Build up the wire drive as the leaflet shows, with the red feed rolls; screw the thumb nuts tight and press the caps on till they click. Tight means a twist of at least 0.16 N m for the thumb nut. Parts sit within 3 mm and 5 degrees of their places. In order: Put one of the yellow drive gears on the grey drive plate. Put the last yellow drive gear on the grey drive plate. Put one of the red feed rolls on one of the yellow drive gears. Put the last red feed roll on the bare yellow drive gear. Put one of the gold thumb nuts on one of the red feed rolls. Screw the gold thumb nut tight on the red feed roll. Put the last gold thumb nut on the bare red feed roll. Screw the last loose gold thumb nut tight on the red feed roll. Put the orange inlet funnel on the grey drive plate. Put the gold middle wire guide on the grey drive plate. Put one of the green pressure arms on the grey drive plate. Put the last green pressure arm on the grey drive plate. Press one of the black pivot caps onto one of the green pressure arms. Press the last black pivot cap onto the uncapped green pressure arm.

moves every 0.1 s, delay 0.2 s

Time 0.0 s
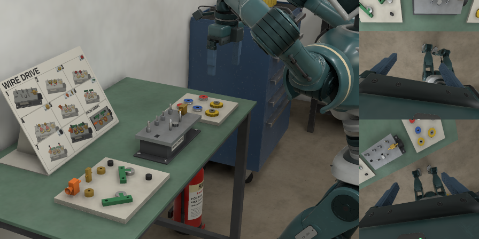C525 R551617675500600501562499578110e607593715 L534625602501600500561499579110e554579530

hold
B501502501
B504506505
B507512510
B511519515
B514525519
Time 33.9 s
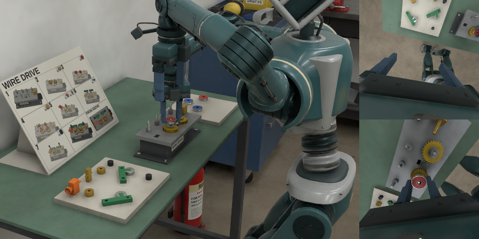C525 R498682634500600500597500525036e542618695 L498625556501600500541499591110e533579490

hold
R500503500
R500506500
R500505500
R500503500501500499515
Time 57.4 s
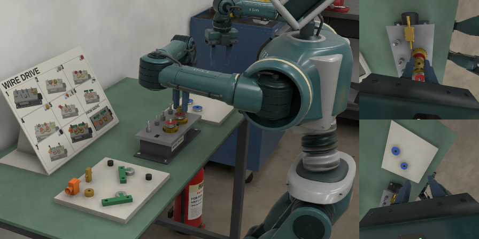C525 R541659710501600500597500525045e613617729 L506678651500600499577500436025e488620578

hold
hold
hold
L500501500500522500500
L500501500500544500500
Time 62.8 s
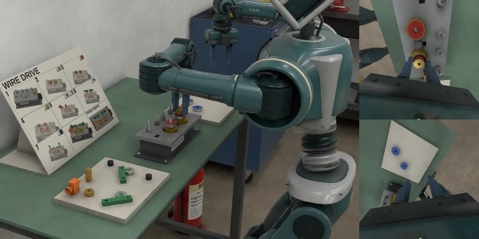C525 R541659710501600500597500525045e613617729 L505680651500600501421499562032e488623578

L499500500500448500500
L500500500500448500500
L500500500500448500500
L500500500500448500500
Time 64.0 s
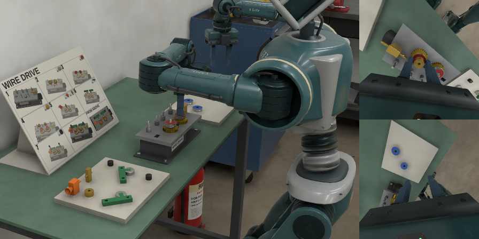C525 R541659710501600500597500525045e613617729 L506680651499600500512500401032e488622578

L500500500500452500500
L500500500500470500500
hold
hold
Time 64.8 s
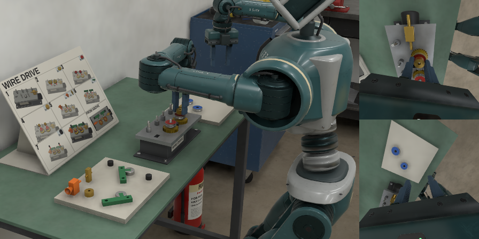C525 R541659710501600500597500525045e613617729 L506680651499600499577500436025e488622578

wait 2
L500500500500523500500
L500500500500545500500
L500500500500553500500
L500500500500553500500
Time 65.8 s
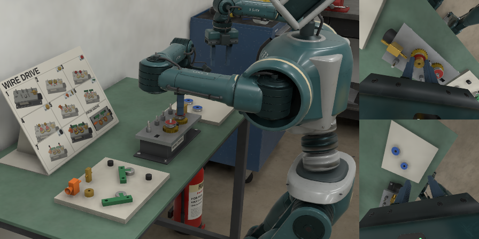C525 R541659710501600500597500525045e613617729 L505680651499600500495500400025e488623578

L500500500500554500500
L500500500500554500500
L500500500500553500500
L500500500500553500500
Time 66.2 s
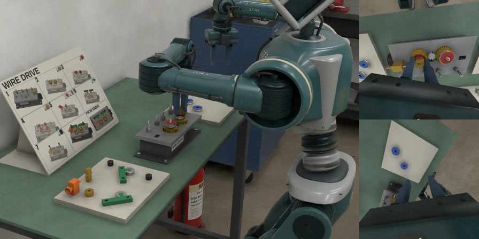C525 R541659710501600500597500525045e613617729 L505680651499600501424500435025e488623578

L500500500500553501500
L500500499500554501500
L500500499500554500500
L500500499500553500500
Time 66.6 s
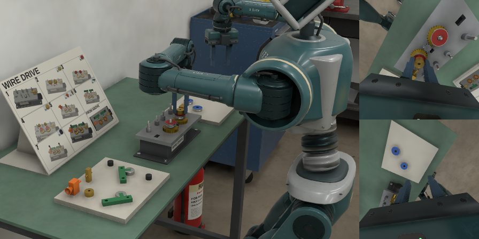C525 R541659710501600500597500525045e613617729 L505680651500600501400499509025e488623578

L500500499500553500500
L500500500500554500500
L500500500500554501500
L500500500500553501500
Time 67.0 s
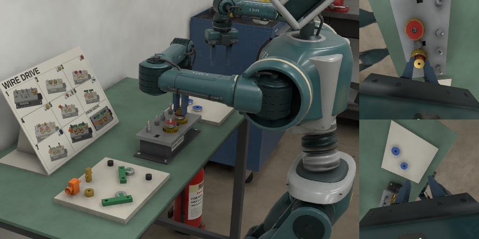C525 R541659710501600500597500525045e613617729 L505680652501600501438499578025e488624578

L500499500500553500500
L500499500500554500500
L500499500500554500500
L500499500500554500500
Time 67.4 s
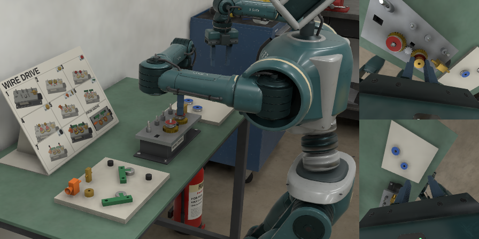C525 R541659710501600500597500525045e613617729 L505680652501600501513499599025e488624578

L500499500500553500500
L500499500500550500500
L500499500500531500500
L500499500500511500500
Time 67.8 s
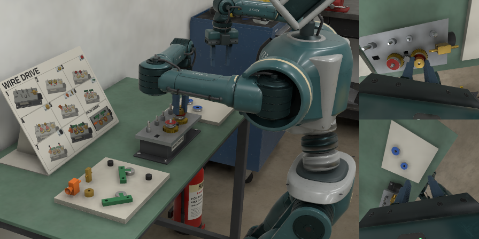C525 R541659710501600500597500525045e613617729 L506680652501600500581499559025e488624578

hold
hold
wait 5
L500498500500500500515
L500498500500500500507
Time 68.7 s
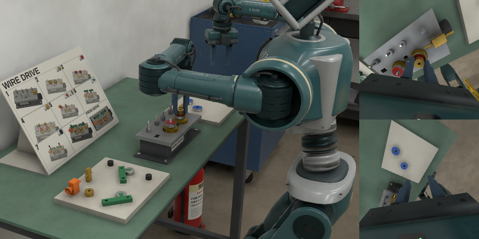C525 R541659710501600500597500525045e613617729 L506680651501600499594499535025e488624578

hold
hold
L500501500500488500500
L500501500500467500500
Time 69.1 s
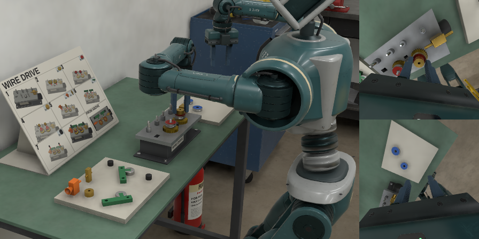C525 R541659710501600500597500525045e613617729 L506680651501600499594499535032e488624578

L500501500500452500500
L500500500500447500500
L501500500500447500500
L501500500500447500500
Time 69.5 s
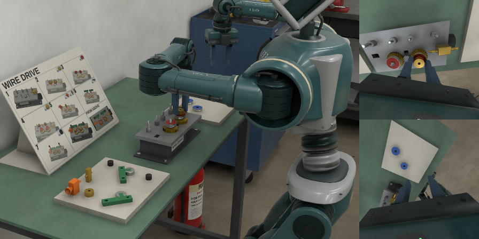C525 R541659710501600500597500525045e613617729 L506680652501600500564499577032e488624578

L500500500500446500500
L500500500500446500500
L500500500500447500500e500495499
L500500500500447500500
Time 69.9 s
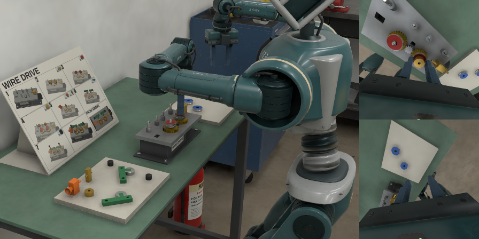C525 R541659710501600500597500525045e613617729 L505680652501600501488499599032e488624578

R500500500 L500500500500447500500
L500500501501447500500
L500500500501446500500
L500499500500446500500
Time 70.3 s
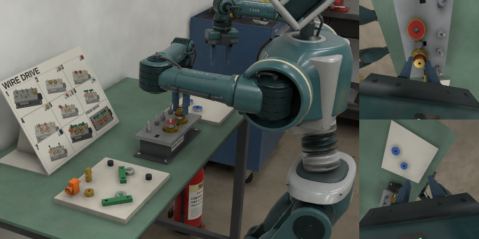C525 R541659710501600500597500525045e613617729 L505680652500600501421499561032e488622578

L500499500500447500500
L500500500500447500500
L500500500500447500500
L500500500500446500500
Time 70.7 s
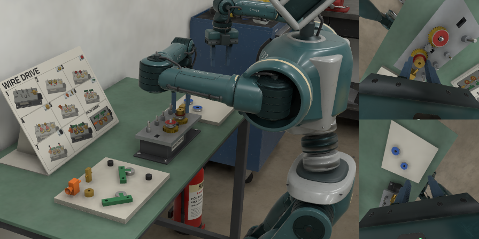C525 R541659710501600500597500525045e613617729 L505680651499600501400499494032e488622578

L500500500500447500500
L500500500500447500500
L500500500500446500500
L500500500500446500500
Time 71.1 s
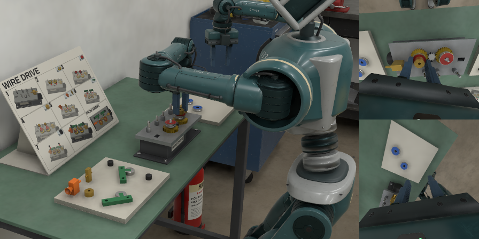C525 R541659710501600500597500525045e613617729 L505680651498600500442499418032e488622578

L500500500500447500500
L500501500500447500500
L500501500501447500500
L500500500501446500500
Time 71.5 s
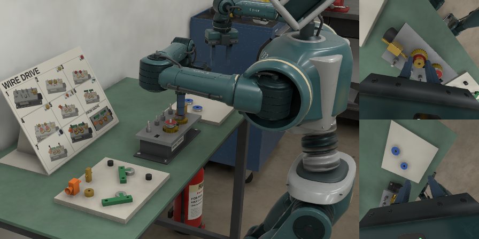C525 R541659710501600500597500525045e613617729 L506680651499600499519499402032e488621578

L499500499500458500500
L500500500499480500500
L500500500
hold
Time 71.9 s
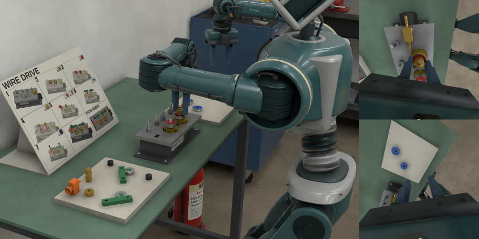C525 R541659710501600500597500525045e613617729 L506680651499600499576500435032e488621578

L500500500501500500468
L500500500
hold
hold
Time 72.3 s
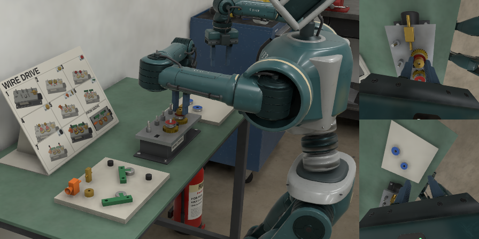C525 R541659710501600500597500525045e613617729 L506680651499600499577500436025e488621578

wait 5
L500501500
hold
hold
L500501499499523500500
L500501499499545500500
L500501500500553500500
L500501500500553500500
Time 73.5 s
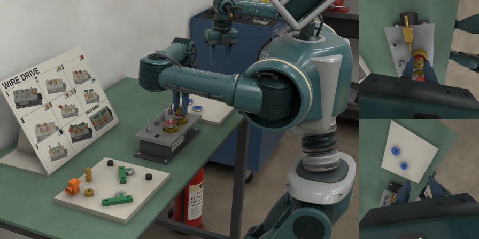C525 R541659710501600500597500525045e613617729 L506680651499600499568500427025e488621578

L500501500499553500500
L500501500499553500500
L500501500500554500500
L500501500500554500500
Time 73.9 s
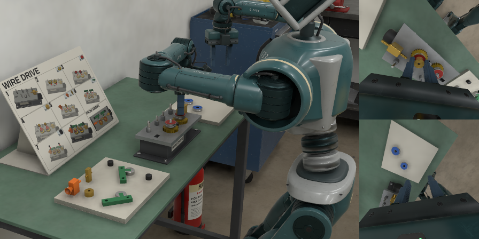C525 R541659710501600500597500525045e613617729 L506680651499600500495500400025e488622578

L500501500500553500500
L500501500500553500500
L500500500500554500500
L500500500500554500500
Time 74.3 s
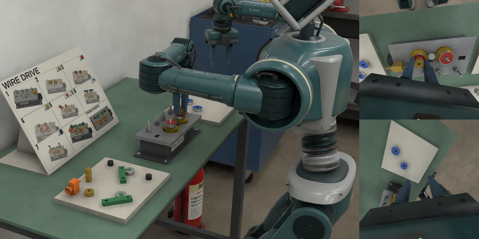C525 R541659710501600500597500525045e613617729 L505680651499600501424499434025e488623578

L500500500500554500500
L500500500500553500500
L500500500500553500500
L501500500500554500500
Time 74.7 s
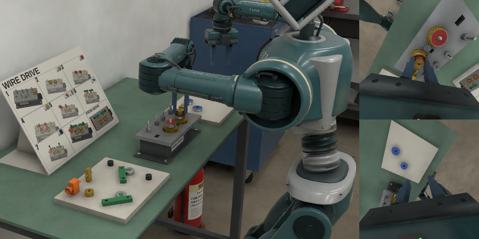C525 R541660710501600500597499525045e613617729 L505680651500600501400499509025e488623578

L501500500500554500500
L501500500500553500500
L501500500500553500500
L501500500500554500500
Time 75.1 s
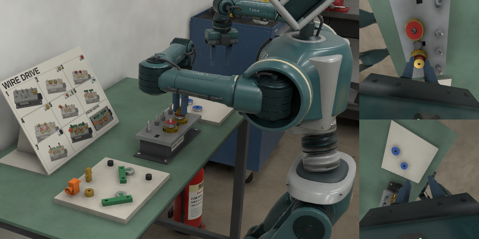C525 R541660710501600500597499525045e613617729 L505680651501600501438499578025e488623578

L501500500500554500500
L501500500500554500500
L501500500500553500500
L501500500500553500500
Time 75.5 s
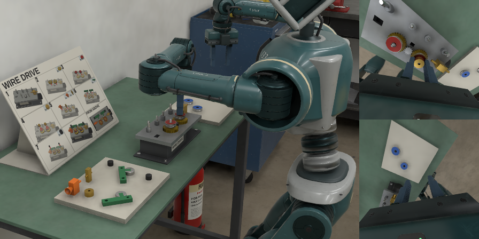C525 R541660710501600500597499525045e613617729 L505680652501600500513499599025e488624578

L501500500500554500500
L501500500500550500500
L501500500500531500500
hold
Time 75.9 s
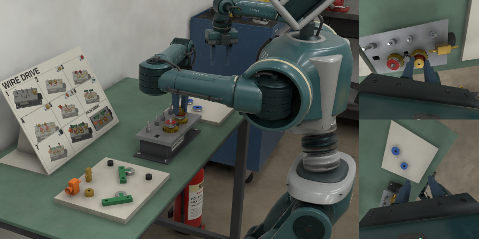C525 R541660710501600500597500525045e613617729 L506680652501600499581499559025e488624578

hold
L501500499500500500500
hold
L501500499500500500515
L501500500500500500507
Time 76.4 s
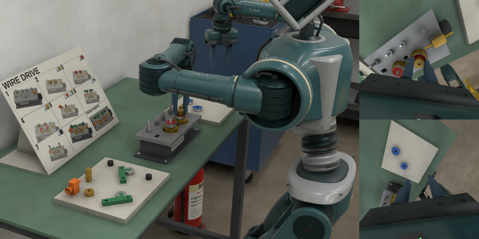C525 R541660710501600500597499525045e613617729 L506680652501600499594500534025e488624578

L499500500
L499500500
L500500500500496500500
L500500500500477500500
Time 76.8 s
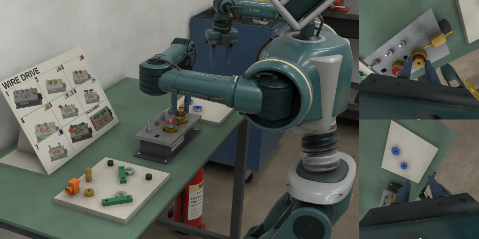C525 R541659710501600500597500525045e613617729 L506680652501600499594500534032e488624578

L500500500500458500500
L500500500500448500500
L500500500500446500500
L500499500500447500500
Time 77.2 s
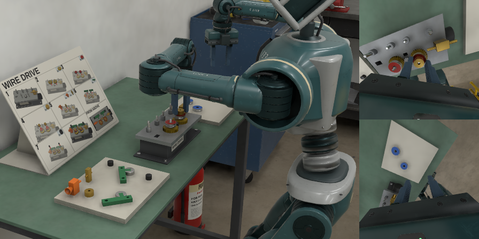C525 R541659710501600500597500525045e613617729 L506680652501600499578500563032e488624578

L500499500500447500500e500497500
L500500500501446500500
L500501500501447500500
L500501500500447500500
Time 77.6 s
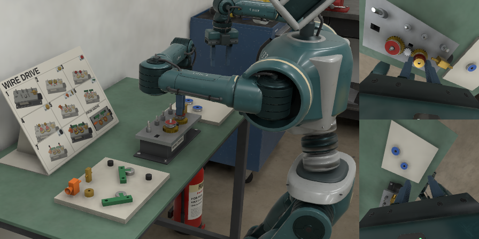C525 R541659710501600500597500525045e613617729 L505680652501600500509500600032e488623578

L500500500500446500500
L500500500500447500500
L500500500500447500500
L500500500500447500500
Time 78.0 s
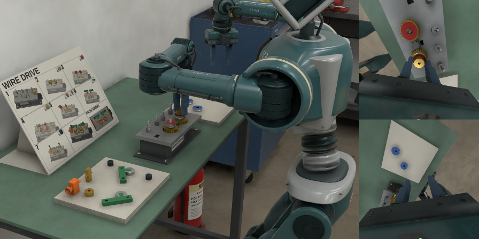C525 R541660710501600500597499525045e613617729 L505680652500600501434499575032e488623578

L500500500500446500500
L500500500500446500500
L500500500500447500500e500495499
L500500500500447500500
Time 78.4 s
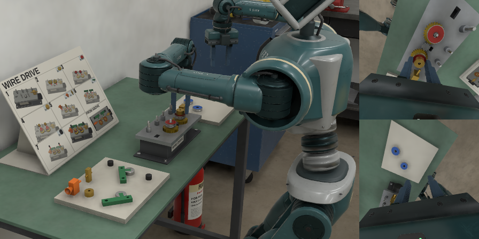C525 R541659710501600500597500525045e613617729 L505680651499600501400499504032e488623578

L500499500501446500500
L500499500501446500500
L500500500500447500500
L500501500500447500500
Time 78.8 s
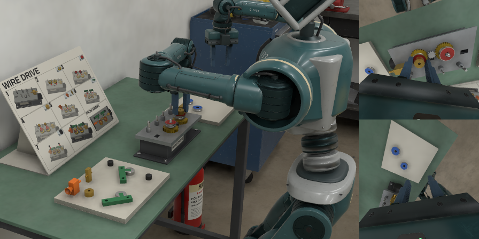C525 R541659710501600500597500525045e613617729 L505680651499600501428499431032e488622578

L500500500500447500500
L500500500500447500500
L500500500500446499500
L500500500500446499500
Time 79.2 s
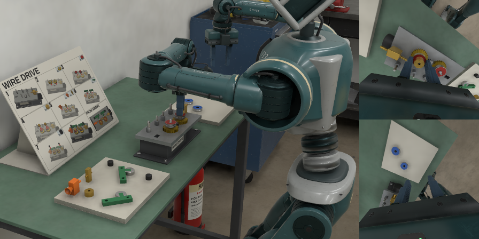C525 R541659710501600500597500525045e613617729 L506680651498600500499500400032e488622578

L500500500500450500500
L500500500500469500500
L500500500500489500500
hold
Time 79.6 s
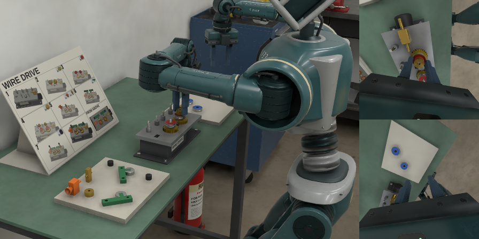C525 R541659710501600500597499525045e613617729 L506680651500600499570500429032e488621578

L500500500500500500468
hold
hold
hold
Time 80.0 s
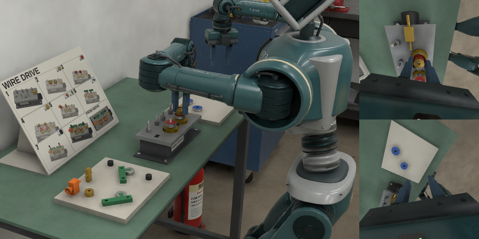C525 R541659710501600500597500525045e613617729 L506680651500600499577500436026e488621578

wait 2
L500500500500523500500
L500500500500545500500
L500500500500553500500
L500500500500553500500
